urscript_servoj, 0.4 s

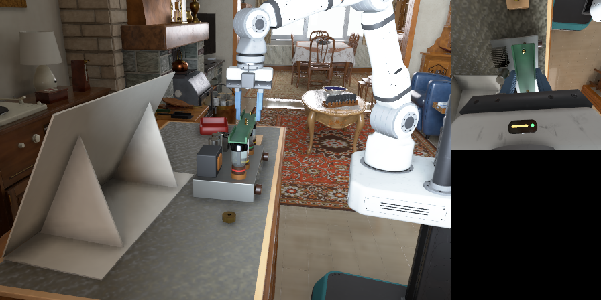R joints -44 18 90 -1 72 -55, 443 362 1090, 1 -1 -100, -99 -15 -1, 40. Torso joints 455. Camera 201 1258 1333, 30 -89 -34, -95 -32 0
servoj([-0.7610, 0.3223, 1.5661, -0.0106, 1.2504, -0.9520])
rq_move(163)
set_torso([0.455])

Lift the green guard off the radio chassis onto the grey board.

servoj([-0.7609, 0.3148, 1.5340, -0.0103, 1.2908, -0.9518])
rq_move(185)
